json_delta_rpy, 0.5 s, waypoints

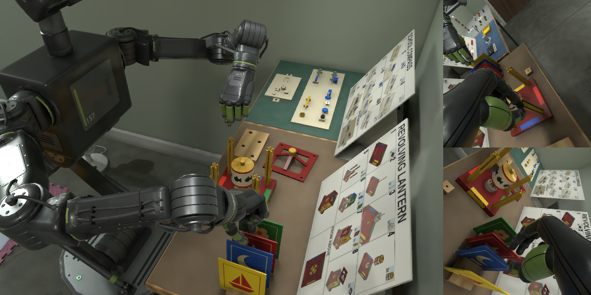R 615 -235 951, 31 0 -95, 0 100 0, 14, tips 14 32 124, 23 62 125, 6 61 125, -10 40 66, -21 39 59. L 463 75 971, 0 0 -100, 0 100 0, 0, tips 15 -40 124, 17 -52 125, 7 -43 74, -10 -40 65, -22 -39 59. Base. Camera 747 -643 1540, -30 70 -65, 92 38 -2

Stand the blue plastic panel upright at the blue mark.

{"right": {"position": {"x": 0.1, "y": 0.1, "z": -0.1}, "thumb": {"thumb_x": 0.0, "thumb_y": -0.2, "thumb_z": 0.0}, "index": {"index_x": 0.0, "index_y": 0.2, "index_z": 0.1}, "middle": {"middle_x": 0.0, "middle_y": 0.2, "middle_z": 0.1}, "ring": {"ring_x": -0.1, "ring_y": 0.0, "ring_z": 0.1}, "little": {"little_x": 0.2, "little_y": 0.0, "little_z": 0.1}}, "left": {"position": {"x": 27.6, "y": 42.5, "z": 12.0}, "rotation": {"roll": -0.4, "pitch": 0.1, "yaw": 0.0}, "grip": 0.05, "thumb": {"thumb_x": -0.1, "thumb_y": 9.5, "thumb_z": 0.9}, "index": {"index_x": -1.9, "index_y": -10.9, "index_z": -0.3}, "middle": {"middle_x": 0.0, "middle_y": 0.0, "middle_z": 0.1}, "ring": {"ring_x": 0.0, "ring_y": 0.0, "ring_z": 0.5}, "little": {"little_x": 0.4, "little_y": 0.5, "little_z": 0.8}}, "base": {"forward": 0.1, "left": 0.1, "turn_left": 0.0}}
